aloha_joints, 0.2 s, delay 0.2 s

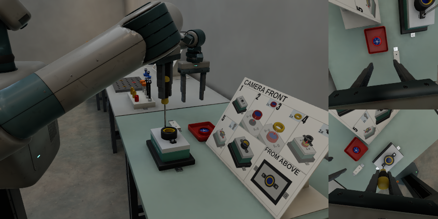R joints 118 -9 -91 78 -62 90 -54, 484 200 224, 0 0 -100, -63 -78 0, 29. L joints 103 55 -89 93 98 -101 -37, 616 397 137, 0 0 -100, -97 -26 0, 75. Torso joints 603. Base. Camera 449 -659 511, 3 93 -37, 100 -4 -1
[1.793, 0.968, -1.551, 1.626, 1.704, -1.764, -0.639, 0.58, 2.064, -0.162, -1.580, 1.369, -1.078, 1.577, -0.934, 0.23, 0.603, 0.000, 0.000, 0.000]

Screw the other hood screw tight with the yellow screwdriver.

[1.794, 0.967, -1.551, 1.624, 1.705, -1.765, -0.640, 0.58, 2.152, -0.170, -1.702, 1.366, -0.960, 1.481, 0.044, 0.15, 0.602, 0.000, 0.000, 0.000]
